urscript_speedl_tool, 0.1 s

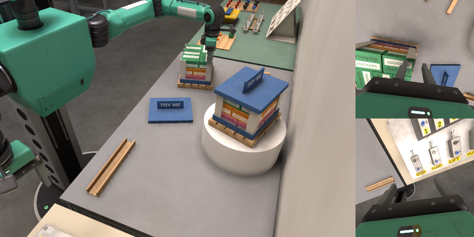R -323 484 298, 0 100 -1, -57 0 -82, 103. L 150 609 1122, -2 100 0, -15 -1 -99, 40. Base. Camera 778, 0 66 75, 100 0 0

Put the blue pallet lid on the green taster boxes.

speedl(in_tool([0.000, 0.000, 0.000, 0.00, 0.00, 0.00]), a=5) # right
rq_move(15) # right
speedl(in_tool([-0.050, 0.077, -0.058, -0.02, 0.00, 0.00]), a=5) # left
rq_move(163) # left
set_base([0.000, 0.000, 0.00])
